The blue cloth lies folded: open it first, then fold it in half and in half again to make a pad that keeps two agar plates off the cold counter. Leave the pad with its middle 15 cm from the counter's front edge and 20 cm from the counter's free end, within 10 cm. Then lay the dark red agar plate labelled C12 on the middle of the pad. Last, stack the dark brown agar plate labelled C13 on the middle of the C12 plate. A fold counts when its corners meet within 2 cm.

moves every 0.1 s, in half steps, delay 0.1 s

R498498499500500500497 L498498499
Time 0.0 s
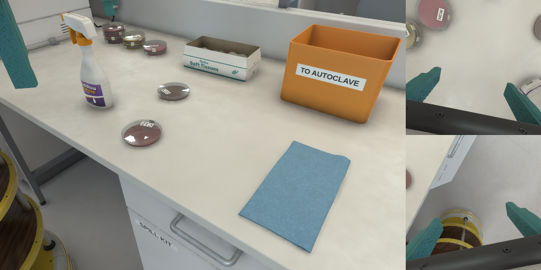C538 R451542313500600500517500401110e363464318 L435553467500600500517500401110e352469440

R523512506500502494500
R562530516500506485493
R587544523499508481500
R593546525497508479497
R592544527500506477500
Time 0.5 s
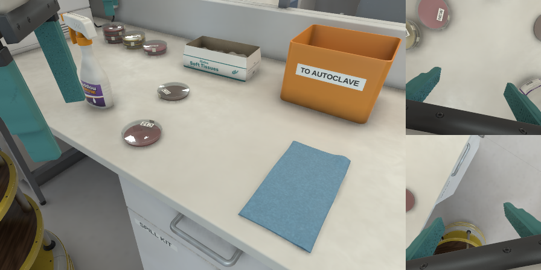C538 R463548315508600499513498401103e369467319 L435553467500600500517500401110e352469440

R594542527500508477496
R595544525500508477500
R594544527500508477497
R595544525500508477500
R595544525500506477497
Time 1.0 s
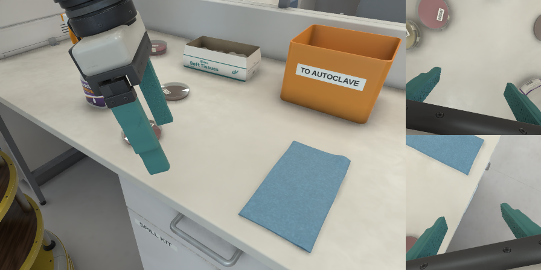C538 R491562323529596497505496400093e383477324 L435553467500600500517500401110e352469440

R593542525500506475500
R593542525502508476496
R593542525502508476500
R594542527502506478497
R594542527502506478500
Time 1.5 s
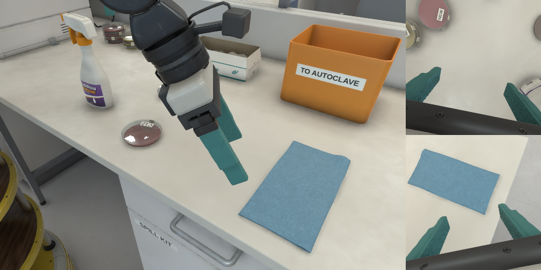C538 R517574330547588496497497400083e397492329 L435553467500600500517500401110e352469440

R593542525502506476497
R589546524502506476500
R583552522502506478500
R560558516502504484500
R527558507
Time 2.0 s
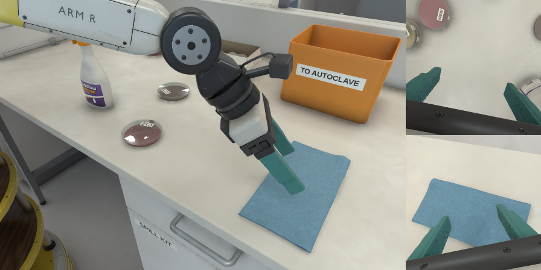C538 R541588336562578494491499400080e410516336 L435553467500600500517500401110e352469440

R504546501
R498532499
R496516499
R496504499
hold
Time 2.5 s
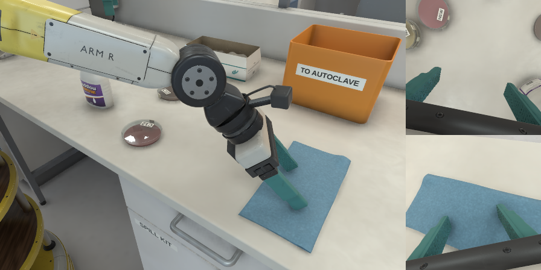C538 R543597337564577494491500400080e413525337 L435553467500600500517500401110e352469440

hold
R475502510
R453504523501500504500
R438504529500500506500
R434504530500500506500
R432504532500500506500
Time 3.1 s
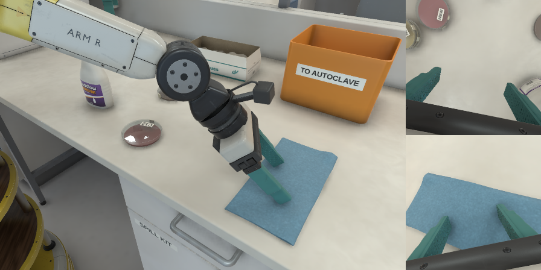C538 R536597341563577494491500400080e409514340 L435553467500600500517500401110e352469440

R432504532500500506500
R432504532500500506500
R432504532500500508500
R434504532500500508500
R434504532500500506500
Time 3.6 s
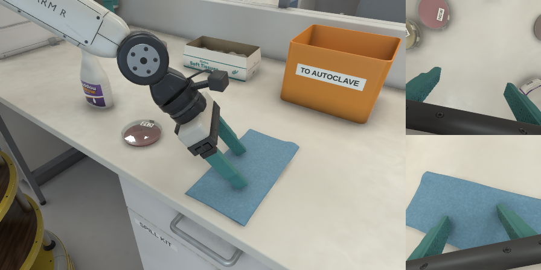C538 R520597348560580495491500400080e401499347 L435553467500600500517500401110e352469440

R432504532500500506500
R432504532500500506500
R434504532500500508500
R434504530500500508500
R441504528500500506500
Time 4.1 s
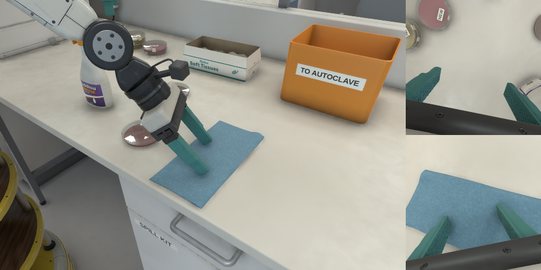C538 R501597358556583495491500400080e392488354 L435553467500600500517500401110e352469440

R451504522500500506500
R470504513
R487504503
hold
hold
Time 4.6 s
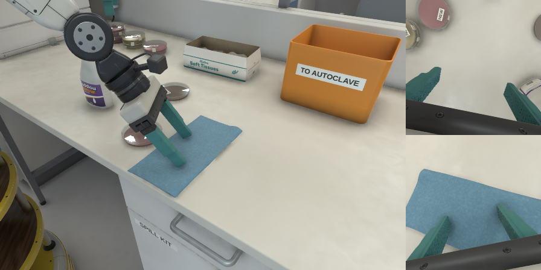C538 R492597363553584495491500400080e387484358 L435553467500600500517500401110e352469440

R494474498502498501497
R490450497505492497490
R484452490509478490500
R477474486514464485480
R475488483517462482500
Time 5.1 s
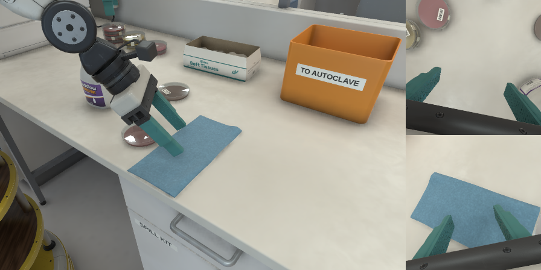C538 R489590362557582506503505400061e383478350 L435553467500600500517500401110e352469440

R477492486515466481500
R476494489513468481491
R476494488514466477500e500530359
R475496485517466475500e498542361
R471496486517464474491e495554362
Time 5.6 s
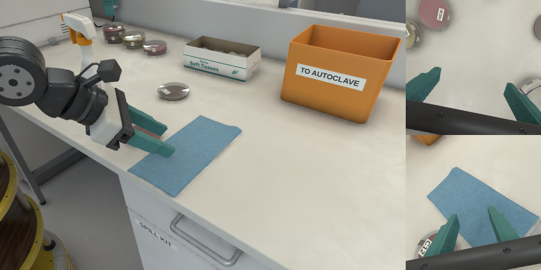C538 R483588358565568535536513408051e382478313 L435553467500600500517500401110e352469440

R467494485518460470500e492570359
R465494483520460464491e487584360
R464494480520462462500
R462494480521464460491
R461498482521466458500
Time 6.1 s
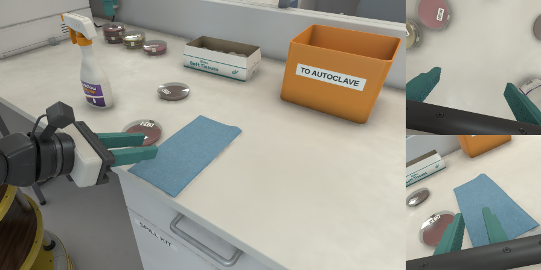C538 R475587353564539566569510428025e378495279 L435553467500600500517500401110e352469440

R466512487517472465500
R479534492510482478500
R492544500505492489500
R497534503
R498520501500500500497
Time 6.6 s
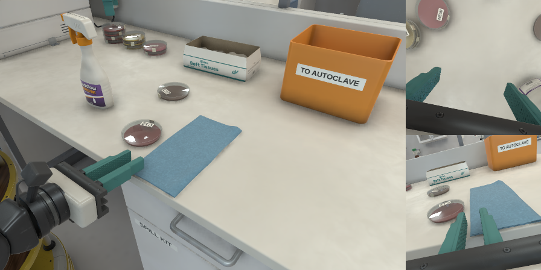C538 R469594351557517580582500442024e380515266 L435553467500600500517500401110e352469440

R498508499500500500497
R498500499500500500497
R498498501
hold
hold
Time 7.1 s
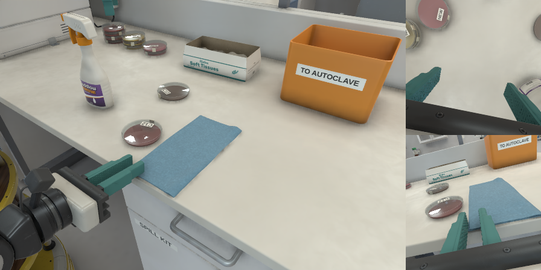C538 R469596351557517580582500442021e380517265 L435553467500600500517500401110e352469440

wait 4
R496496501
hold
hold
hold
R497494503
R497492505
R497498505
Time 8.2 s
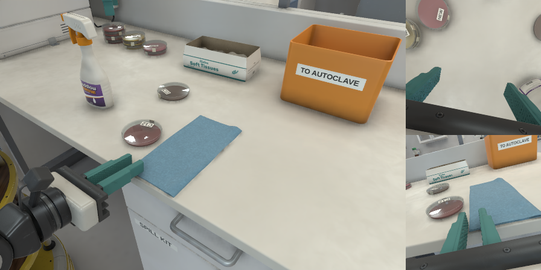C538 R469595351557517580582500442021e380517265 L435553467500600500517500401110e352469440

R499504502
R498504499
hold
R498500501
hold
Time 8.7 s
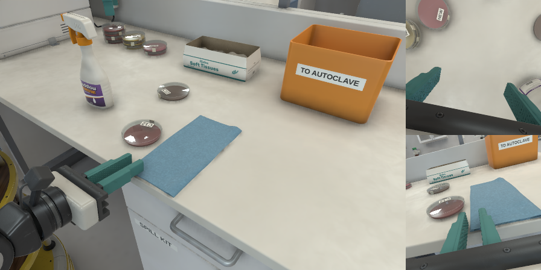C538 R469595351557517580582500442021e380517265 L435553467500600500517500401110e352469440

hold
hold
hold
R498496499
hold
hold
hold
R498498501500500500479
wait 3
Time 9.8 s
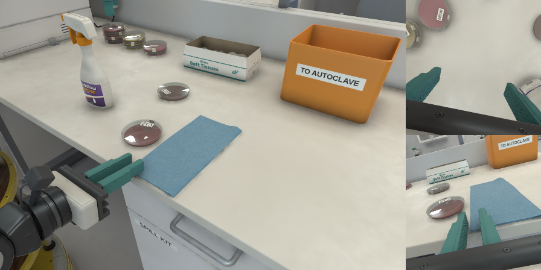C538 R469595352557517580582500442021e381517266 L435553467500600500517500401110e352469440

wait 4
R498500501500500500524
hold
R498498499
hold
hold
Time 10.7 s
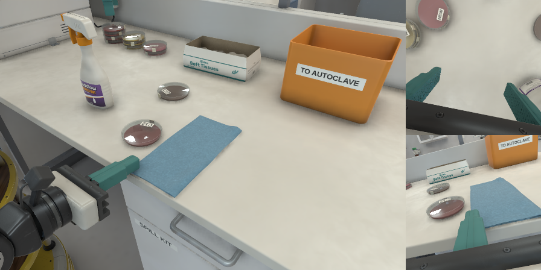C538 R469595351557517580582500442008e381517266 L435553467500600500517500401110e352469440

hold
hold
R498500501
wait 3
R505492497
R510488492
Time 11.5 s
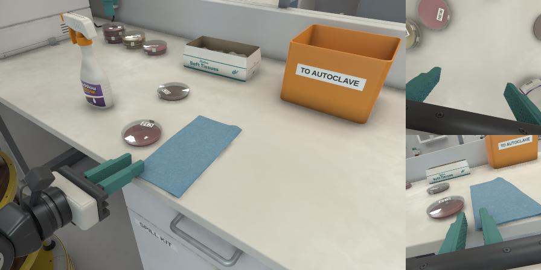C538 R469596351557517580582500442024e381517266 L435553467500600500517500401110e352469440

R508496494
R503506497
hold
R500500500
hold
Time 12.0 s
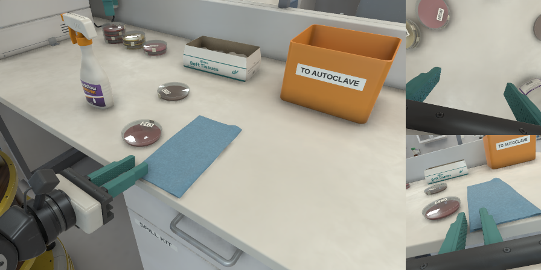C538 R471596350557517580582500442024e381517266 L435553467500600500517500401110e352469440

hold
R498498501500500500476
hold
hold
hold
hold
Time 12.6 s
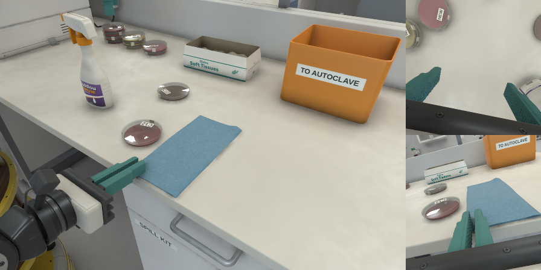C538 R471596350557517580582500442002e381517266 L435553467500600500517500401110e352469440

hold
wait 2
R501480498508502510500
R503464497517504523500
R503458497520506526500
R503462497517506523500
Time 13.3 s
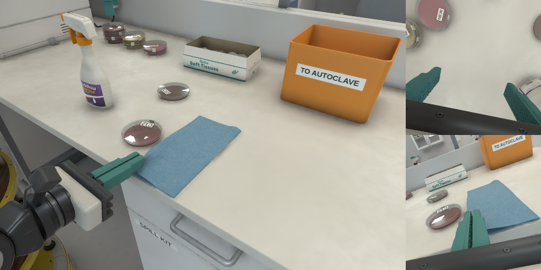C538 R472591349557517581580514441002e381514267 L435553467500600500517500401110e352469440

R501476498510504515500
hold
hold
R515480490512502516500
R531460477526506536500e503484513
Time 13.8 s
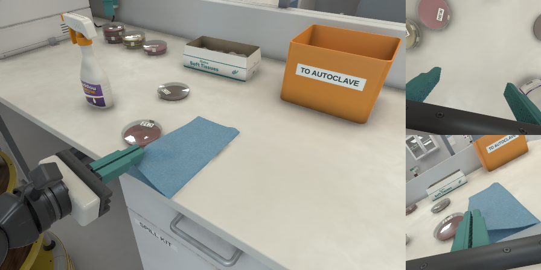C538 R472587349557517580576527440002e379510269 L435553467500600500517500401110e352469440

R543450470533510548500
R551450462538512553500
R557456457541512556500
R562468454540514558500
R564484453540514558500
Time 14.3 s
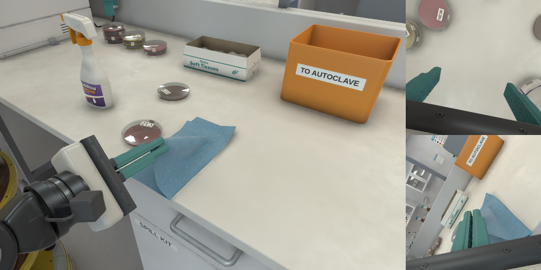C538 R486575339556517581545575452002e381505274 L435553467500600500517500401110e352469440

R565496451542514559500
R565510451542514559500
R565522451541514556500
R562538452539514554500
R557550455536512551500
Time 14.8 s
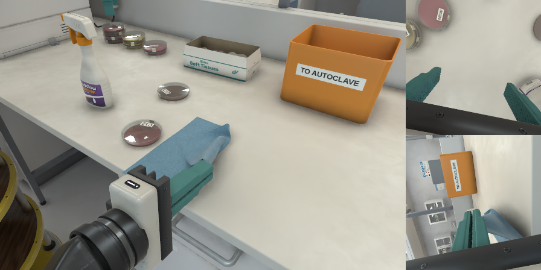C538 R505577325556517581492598484002e392515279 L435553467500600500517500401110e352469440

R546552467526508536500
R531544477512506518500
R514524487505504505500
R503506497
hold
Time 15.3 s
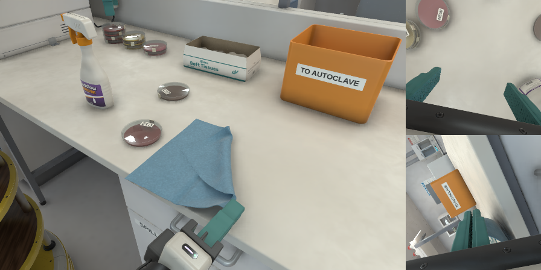C538 R514588318556517581470595501002e400534283 L435553467500600500517500401110e352469440

hold
R498498501500500500524
hold
hold
hold
hold
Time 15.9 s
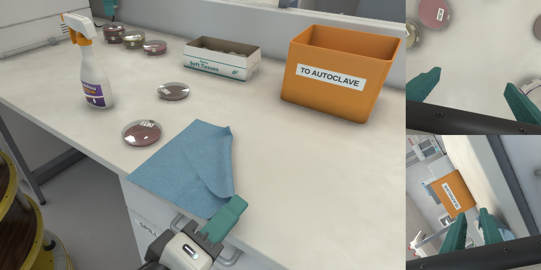C538 R514588318557517581470595501026e400534283 L435553467500600500517500401110e352469440

hold
R498496501497500497500
R495496503488496482500e499506496
R495494503476492465500e498508493
R495494503469490454500e497504495
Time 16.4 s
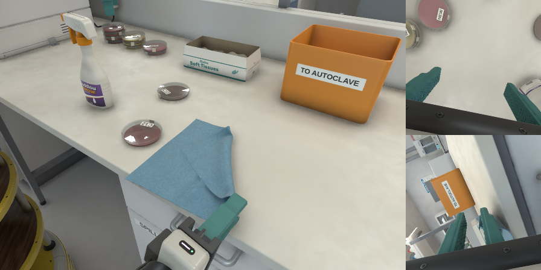C538 R514588318557517581478597494026e400534282 L435553467500600500517500401110e352469440

R493492504464490449500e497500495
R493494504461488446500
R495492503461488444500
R497492503461488444500
R498494501461488444500
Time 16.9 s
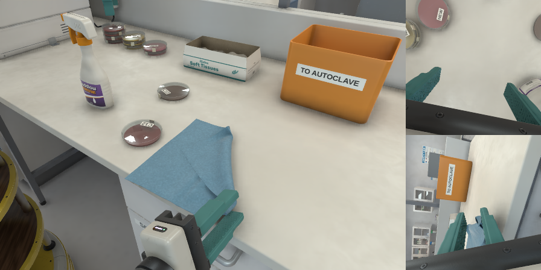C538 R513587319557517581529588461026e399533280 L435553467500600500517500401110e352469440

R500492500463488445500
R501492498462488447500
R498482499461488446500e496504493
R498472499462490447500e492496490
R496468499467492452500
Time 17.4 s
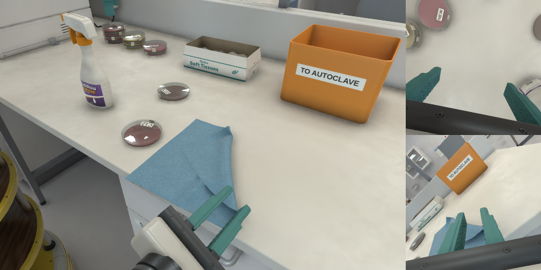C538 R514584319556517581569543442026e398533279 L435553467500600500517500401110e352469440

R495472503475492462500
R497482503485494479500
R498492501
hold
hold
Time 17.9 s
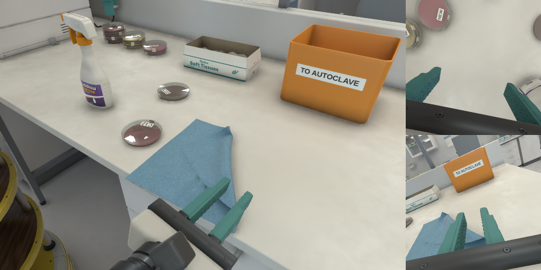C538 R514580319556518581579517441026e396530278 L435553467500600500517500401110e352469440

R485504531481494501500
R473508561462486504500
R467508576453480506500
R466512574450478508500
R466510574450474508500
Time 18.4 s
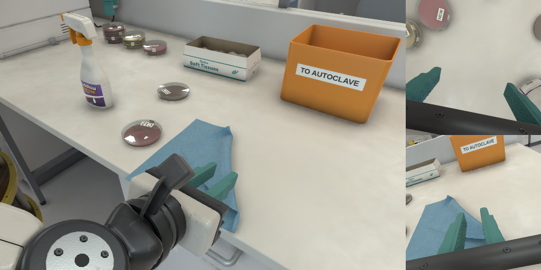C538 R509582331546541578585504448026e397518285 L435553467500600500517500401110e352469440

R466510574452472508500
R466510574452470508500
R465508571454470511497e522470611
R463506569456468511500e523484622
R463508571458466512497e525502625
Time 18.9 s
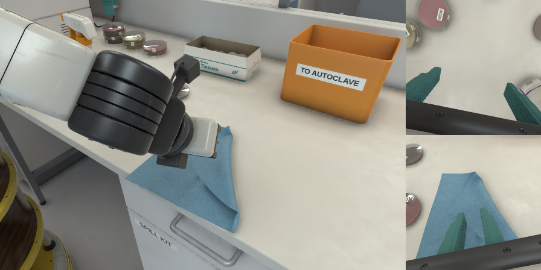C538 R501585349525573564595493470026e401503310 L435553467500600500517500401110e352469440

R465514569459466514500e526522621
R467522564463468513500e527540610
R477538541477478510500e522544580
R488550515e519542546
R496544501e513532522
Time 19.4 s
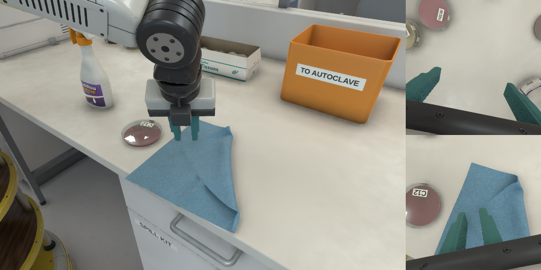C538 R493592366500592539600500501023e406507339 L435553467500600500517500401110e352469440

R498526499e510522511
R498510499e507516506
hold
hold
R496498499
hold
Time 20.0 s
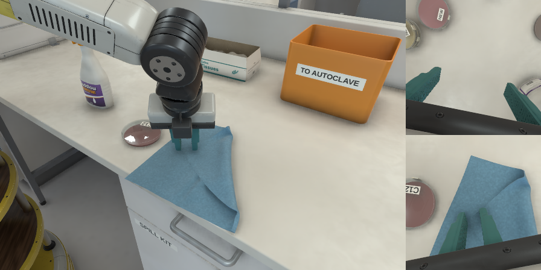C538 R493597366500592539600500501023e408510342 L435553467500600500517500401110e352469440

R498498499500500500490
R498498499500500500477
hold
hold
hold
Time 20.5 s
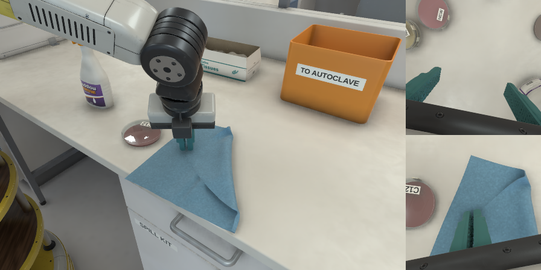C538 R493597366500592539600500501000e408510342 L435553467500600500517500401110e352469440

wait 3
R496492499
R496486499500500500525
hold
R498496499
hold
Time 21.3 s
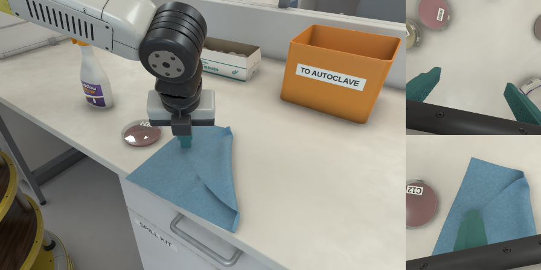C538 R492596366500592539600500501000e407509342 L435553467500600500517500401110e352469440

R498498499
hold
R496500499
R495506497
R493510496
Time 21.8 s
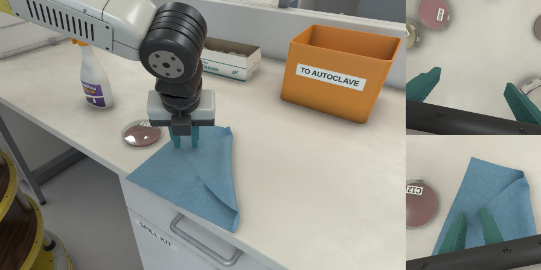C538 R492596366500592539600500501025e407509342 L435553467500600500517500401110e352469440

R495508497
hold
hold
R496498499500500500475
hold
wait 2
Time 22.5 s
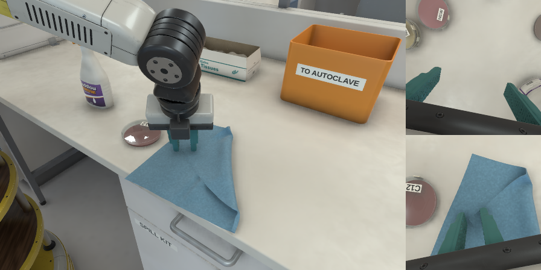C538 R492597365500592539600500501025e407509342 L435553467500600500517500401110e352469440

hold
hold
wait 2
R502486499504514501500
R504472499507526504500
R505466497509530504500
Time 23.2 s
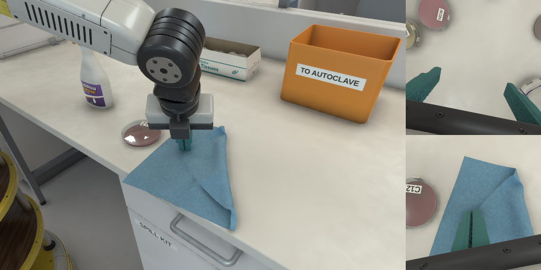C538 R492596365501591540600501497002e407508342 L435553467500600500517500401110e352469440

R505470497509528504500
R502480499505518503500
hold
hold
hold
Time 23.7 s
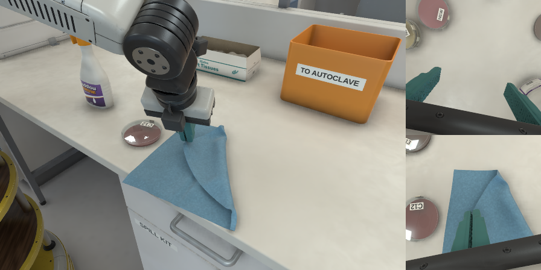C538 R494590365506589545597505478002e405504341 L435553467500600500517500401110e352469440

hold
hold
R511482499504518501500
R523464498509536504500
R535450499515548506500
R544446499519556507500
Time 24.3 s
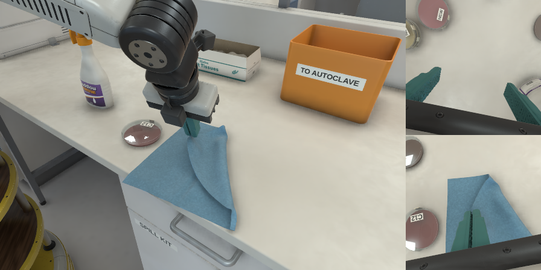C538 R497586365512587547592509461002e404503341 L435553467500600500517500401110e352469440

R550452497521560506500
R559460497521560506500
R563470496521560506500e508512494
R567480497524560504500
R569490498524558502500
